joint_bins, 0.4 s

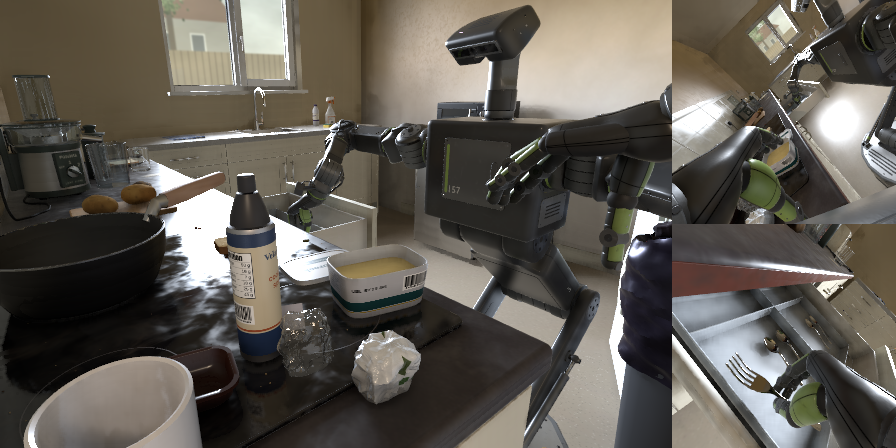R joints 59 95 -75 140 -131 95 -58, 290 -430 50, -1 5 -100, 29 -96 -5, 2, tips 15 38 124, 24 54 125, 6 55 125, -11 42 56, -22 42 51. L joints 86 55 -44 62 128 -115 -66, 451 341 317, 0 -32 -95, 12 94 -31, 96, tips 15 12 123, 21 -106 124, 4 -107 125, -13 -107 122, -28 -104 103. Torso joints 296. Camera 856 514 445, -56 -77 -31, -80 60 -2

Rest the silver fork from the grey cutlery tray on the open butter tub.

132 130 134 129 135 132 123 0 128 128 128 128 128 128 128 128 128 128 128 128 128 128 128 128 128 128 128 128 128 128 255 128 128 128 128 128 128 128 128 128 128 128 128 128 128 128 128
